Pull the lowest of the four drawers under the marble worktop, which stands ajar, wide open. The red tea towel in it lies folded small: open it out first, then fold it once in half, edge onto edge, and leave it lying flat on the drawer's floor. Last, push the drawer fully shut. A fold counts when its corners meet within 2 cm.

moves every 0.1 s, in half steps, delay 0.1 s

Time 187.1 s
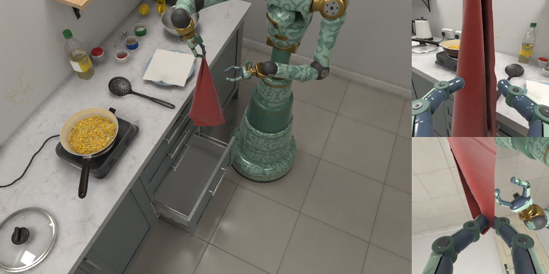C557 R484727484539591488552489585000t500501596i500508599e476712547 L506759491401503485485500599028t500520597i500481597e605778518

L471514530500484504500i500499500
L480510521498488504500e472504544
L491506513499494502500e485500519
L499500506e493500505
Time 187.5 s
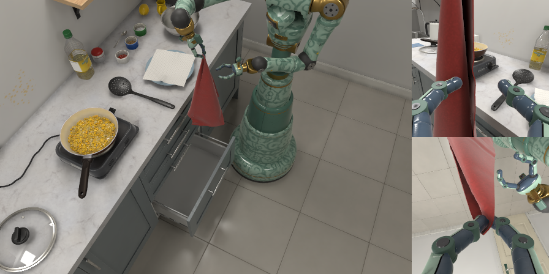C557 R484727484539591488552489585000t500501596i500508599e476712547 L499762497403500475475500597030t500520597i500480597e598779529

Le496498500
hold
hold
hold
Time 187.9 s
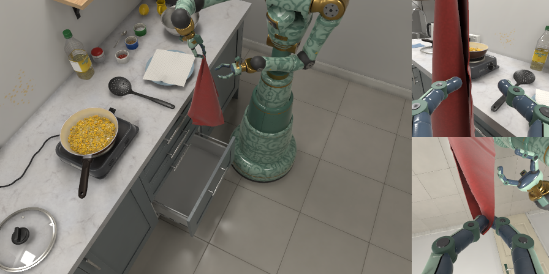C557 R484727484539591488552489585000t500501596i500508599e476712547 L499762497403500475475500597030t500520597i500479597e598779529

hold
hold
hold
hold
